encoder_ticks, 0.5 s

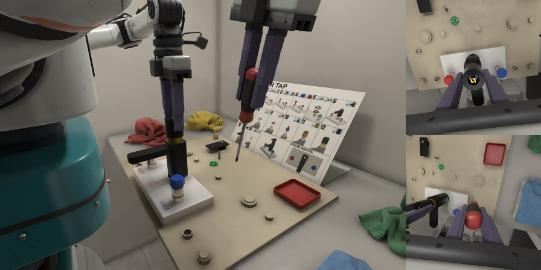R joints 115 42 -91 109 -62 88 -111, 395 -111 303, 0 21 -98, 0 -98 -21, 29. L joints 99 34 -86 124 102 -94 91, 332 98 209, 0 0 -100, 0 -100 0, 47. Torso joints 355. Base. Camera 117 -397 382, 49 79 -36, 85 -53 -2
3357,2527,1015,3287,1337,3044,781,29,3180,2432,1074,3455,3207,982,3080,47,355,0,0,2048

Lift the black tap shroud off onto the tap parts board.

3355,2528,1014,3291,1335,3041,782,0,3220,2428,1103,3436,3262,954,3075,37,357,0,0,2048
